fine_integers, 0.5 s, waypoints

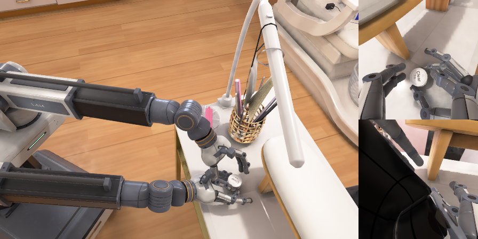R 825 287 20, 65 67 -35, 75 -64 17, 59, tips 0 -29 145, 12 71 147, -12 22 147. L 825 289 61, 70 -8 -70, -27 -95 -16, 50, tips 0 34 145, 12 -33 146, -12 -33 147. Camera 820 -63 766, -28 53 -80, 88 47 0
82529,28709,2031,-20523,-11008,-15395,5878,0,-2928,14506,1151,7084,14694,-1152,2236,14708,82470,28870,6124,-28181,4885,-11882,4970,0,3394,14534,1151,-3289,14632,-1151,-3284,14665

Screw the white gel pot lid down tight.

82536,28711,2004,-20523,-11002,-15392,4356,0,-1878,14218,1152,7074,14702,-1152,757,14248,82575,28904,4393,-28179,4897,-11884,4931,0,3403,14530,1152,-3299,14626,-1151,-3269,14598
